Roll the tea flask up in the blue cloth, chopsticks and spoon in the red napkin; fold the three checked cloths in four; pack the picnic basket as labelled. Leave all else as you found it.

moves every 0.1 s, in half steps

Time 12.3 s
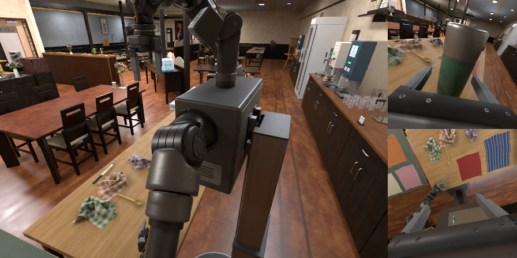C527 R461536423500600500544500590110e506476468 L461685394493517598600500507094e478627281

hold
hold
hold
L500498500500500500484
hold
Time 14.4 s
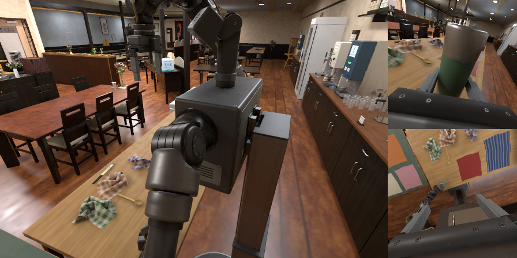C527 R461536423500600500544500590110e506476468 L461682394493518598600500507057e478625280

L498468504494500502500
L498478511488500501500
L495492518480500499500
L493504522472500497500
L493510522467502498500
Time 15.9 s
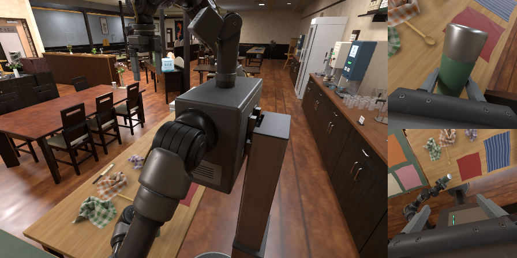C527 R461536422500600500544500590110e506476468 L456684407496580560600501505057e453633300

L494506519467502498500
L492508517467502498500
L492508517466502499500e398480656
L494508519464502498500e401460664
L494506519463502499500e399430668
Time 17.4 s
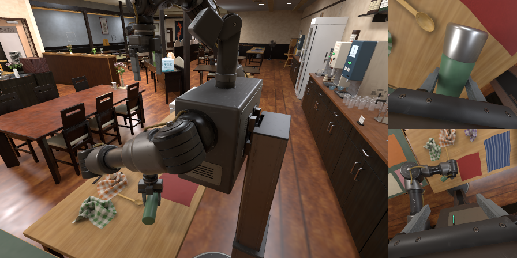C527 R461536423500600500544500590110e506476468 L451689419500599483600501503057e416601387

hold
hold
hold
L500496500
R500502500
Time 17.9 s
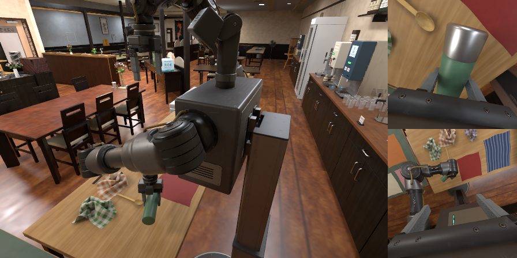C527 R461536423500600500544500590110e506476468 L451689419500599483600501504057e416600387

R498506497
R494510495497502499500
R491514494494502499500
R487520495493502497500
R486524493492504498500 L501498502497500499500
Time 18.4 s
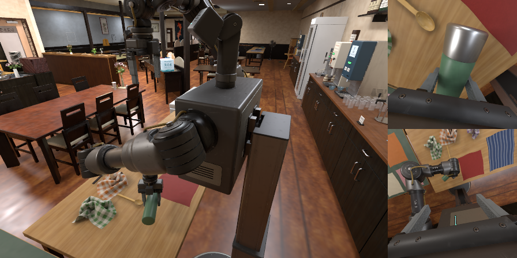C527 R460538421501600498545502589110e502478471 L450689419500599483600501504057e416600387

R482528488490504500500
R483530485489504498500
R482534481486506497500
R480536475483508497500
R480538470481510496500 L500496500
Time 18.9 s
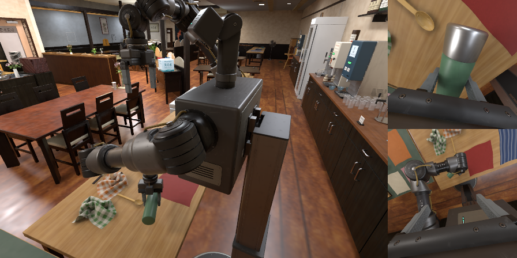C527 R455547417503599486550511586110e492486478 L451689419500598482600500504057e417600388

R480540467478512496500
R482538464475514495500
R482536459471516493500
R484532455468518493500e443580541
R485530450466520489500
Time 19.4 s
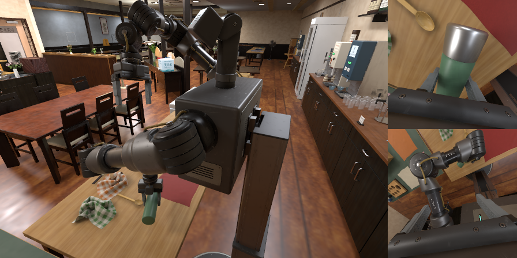C527 R450557407505593464561526575110e478502487 L451689419500598482600500504057e416600388

R486524447461524485500
R486516447459528482500
R484508448455532480500e457612539
R483500451452534475500e460622537
R482490456450536469500e469628536
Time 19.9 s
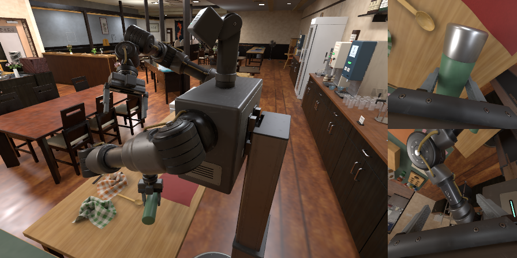C527 R446561393506572431583535544110e466529497 L451689419500598482600500504057e417600388

R477482462448538463500e478632532
R472476473446540459500e486638526
R467470484442542454500e494642526
R461468500442542450500e506644520
R454468514440542444500e516646513
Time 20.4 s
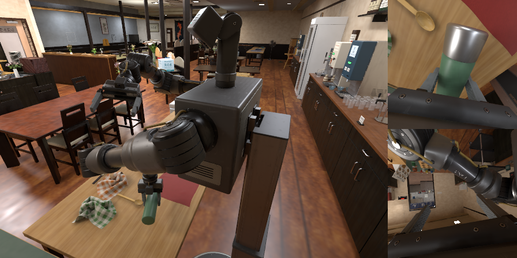C527 R438554388496531405600508498110e463564503 L450689419500598482600500504057e417600388

R448472530440542440500e524646508
R442478547437542436500e536644502
R437488564435542433500e547644497
R434498581432540432500e558638492
R434516595432538432500e566634487
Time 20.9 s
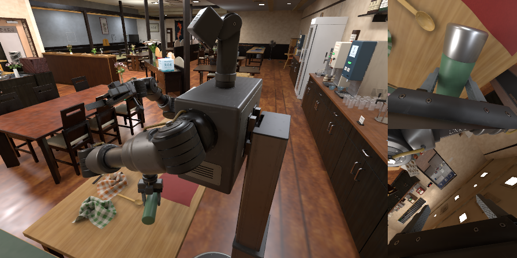C527 R422550401465489407580444476110e473599503 L450689419500598482600500504057e417600388

R438532608430536432500e575628483
R444550618430536432500e582620478
R452566625430534432500e589610474
R461582631429534435500e593602470
R472596630428536437500
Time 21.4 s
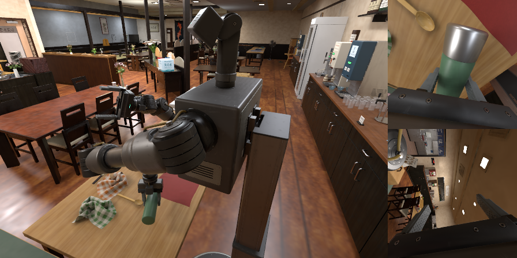C527 R408564432426474438526404509110e494629499 L450689419500598482600500504057e417600388

R487612630428536440500
R502618627431536445500
R515626622434536448500
R530630615436536452500
R543634606440538454500e599544457
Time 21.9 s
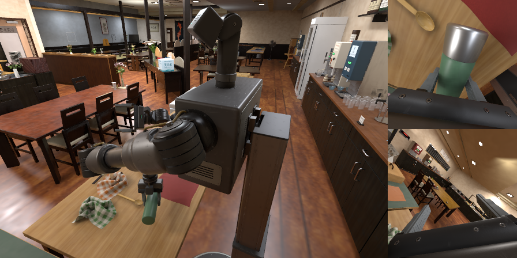C527 R408596464403492477491423563110e521646492 L451689419500598482600500504057e416600388

R554632597444538456500e596536456
R562628588447538458500e591528460
R571624580450538462500
R577618571455536465500
R580608561461534468500
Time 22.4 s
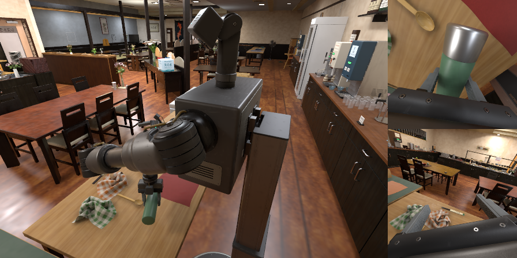C527 R425628487403525506497463593110e545653483 L451689419500598482600500504057e417600388

R582600553465534470500
R580586543470532474500
R577576535474528476500
R571564529477526480500
R563554525480524482500
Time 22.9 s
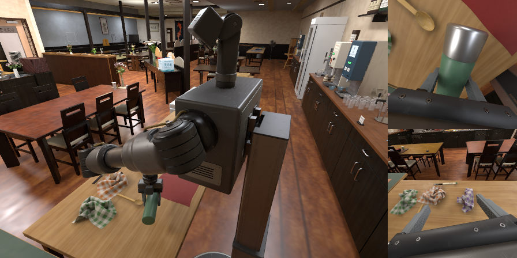C527 R445651498416550521517488598110e563653478 L451689419500598482600500504057e417600388

R555546521484520484500
R546536515488516489500
R537526511492512491500
R526516506494508495500
R515508504497504495500
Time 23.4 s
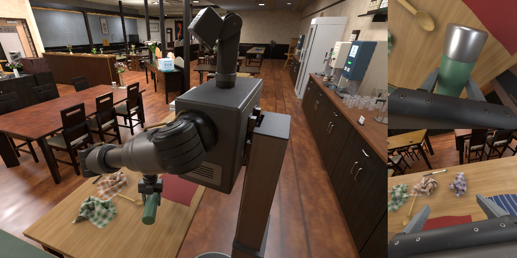C527 R456659502424560526529496595110e570652475 L451689419500598482600500504057e417600388

hold
R500500500
hold
hold
L506486501500502500500
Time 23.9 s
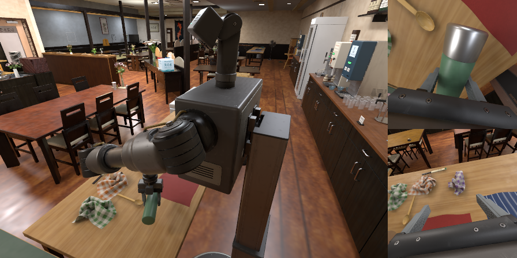C527 R457660503425561526530496595110e570652475 L451689419500598482600500504057e417600388

L511474502500504500500e496478512
R500500500 L517458503500506500500e493460522
L518450502500506500500e493448529
L516452502500506500500e494448526
L510464500e496460522
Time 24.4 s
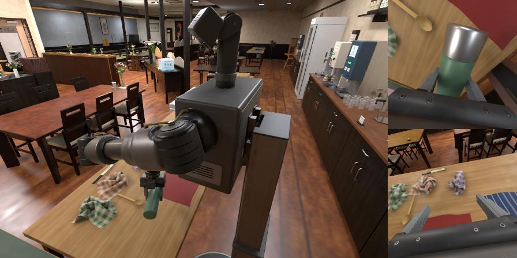C527 R457660503425561526530496595110e570652475 L454680420499598483600500499057e415591393

L507480500e499478513
Le501492504
L500496500
hold
hold
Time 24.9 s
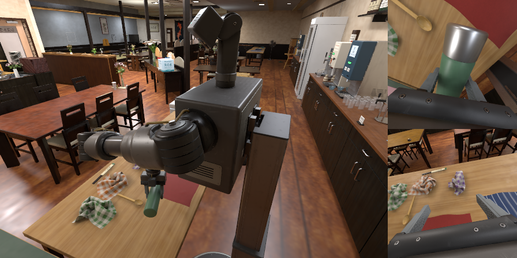C527 R457660503425561526530496595110e570652475 L455678420499598482600500498057e415588394

B500500495
B500500481
L501496502500502500500 B500500465
R504500502 B500500457
B500500462
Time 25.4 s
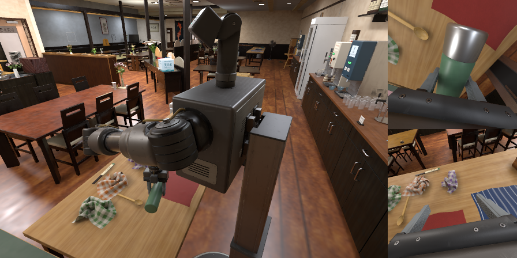C527 R466660509428561533538496592110e577652472 L457678427498598483599500489057e415588404

B500500478
hold
R495498496 L497498495 B500500499
R495498496 B500500498
B500500496
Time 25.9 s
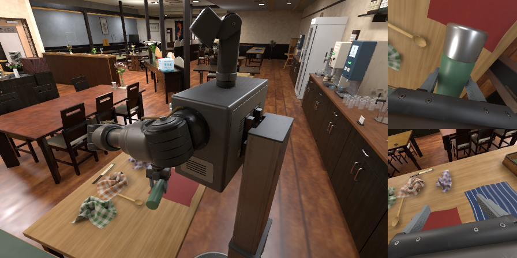C527 R471660512429561536542496591110e580652470 L458678430497599483599500485057e415588410

B500500494
B500500492
B500500490
B500500489
B500500488
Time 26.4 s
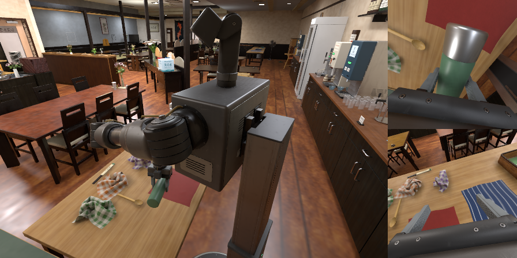C527 R475660514430561538545496589110e582652469 L459678432497598483598500482057e416588413

B500500487
B500500486
B500500486
B500500485
B500500484
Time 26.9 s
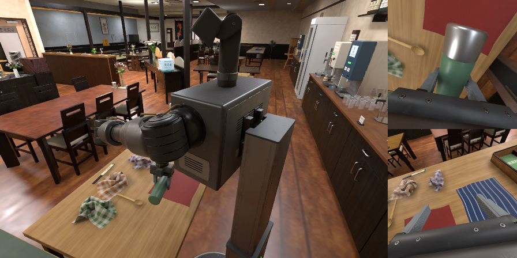C527 R480660517432561541549496587110e586652466 L461678436496598483597500477057e417588420

B500500483
B500500483
B500500482
B500500482
B500500482
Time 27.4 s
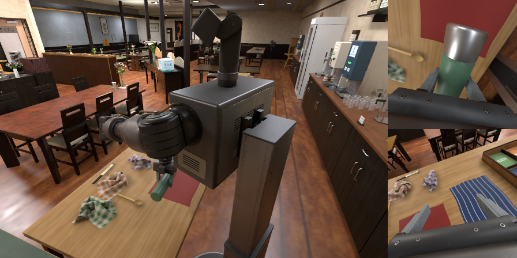C527 R488660520435561545555496584110e590652463 L464678441495598483596500471057e419588428

B500500482
B500500483
B500500483
B500500483
B500500484
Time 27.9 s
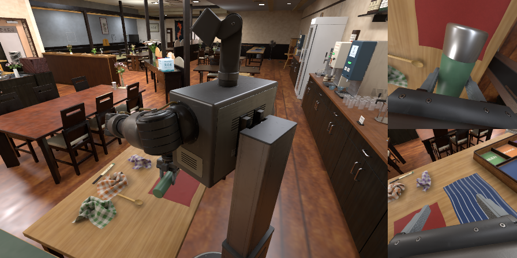C527 R497660523438561550560496580110e594652459 L467678446494598484593500464057e421588435

B500500485
B500500486
B500500487
B500500488
B500500489
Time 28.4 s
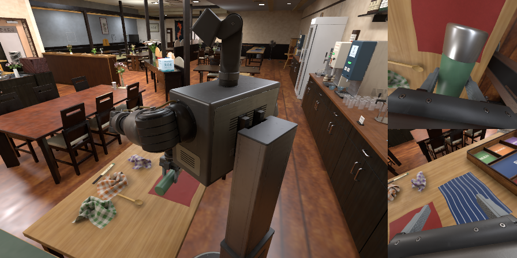C527 R504660525441561553565496576110e598652456 L470678450493598484591500459057e423588441

B500500491
B500500492
B500500493
B500500494
B500500496
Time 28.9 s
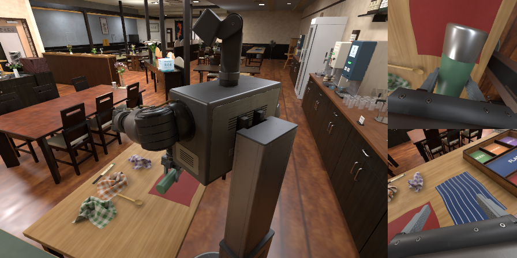C527 R507660526443561555567496574110e599652454 L471678452492598484590500456057e424588445

hold
hold
hold
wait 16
B500500499
hold
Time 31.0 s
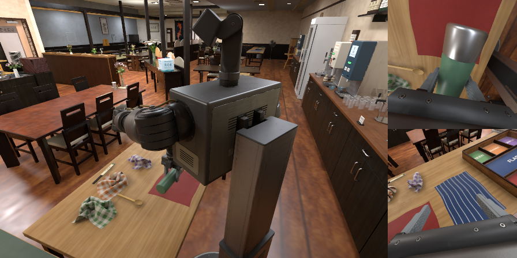C527 R508660526443561555567496574110e599652454 L471678452492598484590500456057e424588445

hold
hold
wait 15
B497500500
B486500500
B471500500
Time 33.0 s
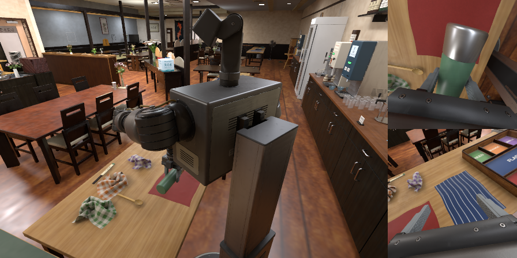C527 R509660525443561555567496574110e601652452 L472678451492598484590500456057e426588443

B458500500
B452500499
B452500499
B461500500
B477500500
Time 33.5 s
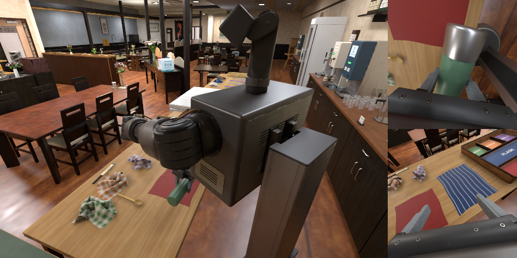C527 R525659505443560555567496574110e616652434 L489677431492599485590501456057e441588425

B492500497
B500500490
B501500478
L503496501 B500500464
R508496494 B500500453
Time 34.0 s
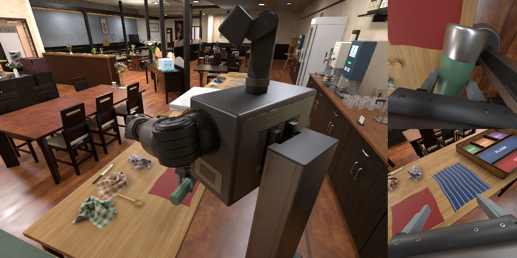C527 R533660507447561558572496570110e620652429 L492678435492598485587500451057e445588431

B500500443
R503500501 B500500435
R499502503 L499498503 B500500429
B500500425
B500500423
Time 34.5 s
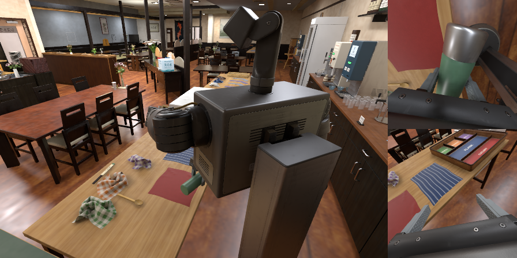C527 R566660508462561570586496550110e632652411 L508678448488598487572500431057e462588456

L503496498 B500500422
B500500426
B500500432
B500500437
B500500445
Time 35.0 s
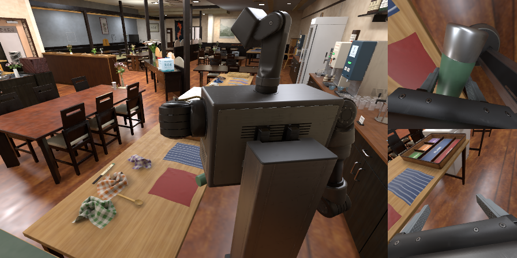C527 R601660499483561577597496525110e638652389 L530678457485598491551500414057e487588477

L499496498 B500500456
B500500467
B500500479
R497500502
L496498501 B505500499
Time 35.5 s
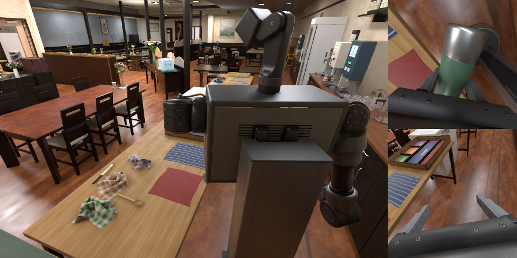C527 R614660493491561579599496514110e639652379 L539678459484598493541500409057e498588484

R496498501 B513500501
B522500500
B530500500
B538500500
B546500500
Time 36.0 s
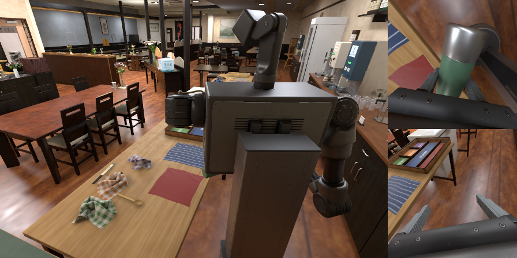C527 R614660506491561579599496514110e638652393 L539678472484598493541500409057e498588497

B553500500
R499502503 B557500499
B563500499
B566500499
B569500500
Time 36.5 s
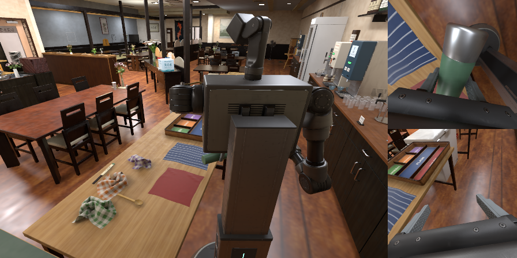C527 R615660538491561579599496514110e639652424 L539678504484598493541500409057e498588529

B570500499
B570500499
B569500499
B567500500
B563500499
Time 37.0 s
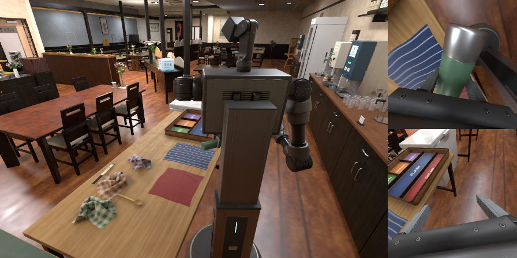C527 R615660576491561579599496514110e639652462 L540678542484598493541500409057e499588567

B559500499
B553500499
B546500500
B538500500
B531500500
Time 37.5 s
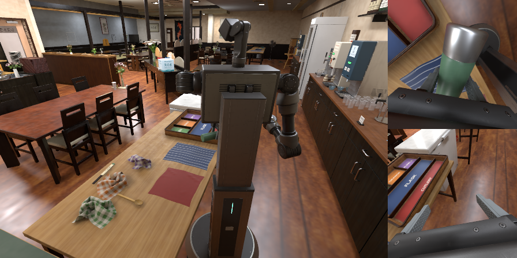C527 R616660604492561579599496514110e640652489 L540678570484598493541500409057e499588595

B523500500
B514500500
hold
B501500506
B501500516
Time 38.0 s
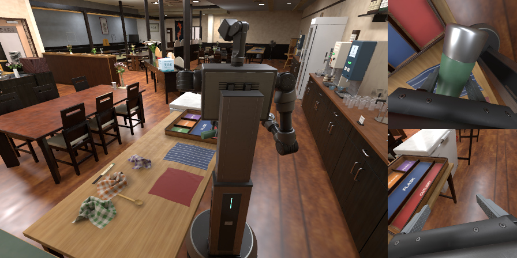C527 R615660611491561579599496514110e640652496 L540678577484598493541500409057e499588601

B503500527
B505500536
R496502505 B506501545
B507501554
R497498499 L498496497 B508501560
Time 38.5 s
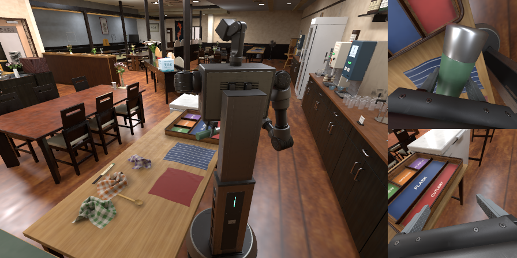C527 R597660621480561577596496528110e638652511 L528678576485598491554500416057e484588595

B509501567
B509501572
B510501576
B511501579
B511501580
